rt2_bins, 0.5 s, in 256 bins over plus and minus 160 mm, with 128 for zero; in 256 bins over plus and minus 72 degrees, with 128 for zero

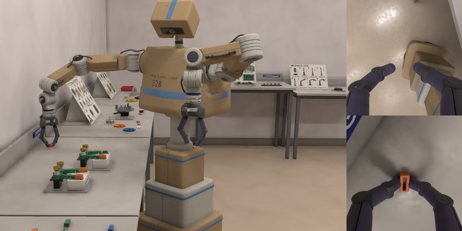R 358 -570 16, 0 0 -100, -98 18 0, 8, tips 0 -12 145, 0 12 146. L 350 339 190, -1 0 -100, 27 -96 0, 27, tips 0 22 146, 0 -22 146. Base. Camera 1618 1303 602, -75 -63 -20, -64 77 1

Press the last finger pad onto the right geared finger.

0 128 128 134 128 127 128 255 128 130 127 128 127 126 128 128 128 128 128 128 199 128 128 128 128 128 128 128 128 128
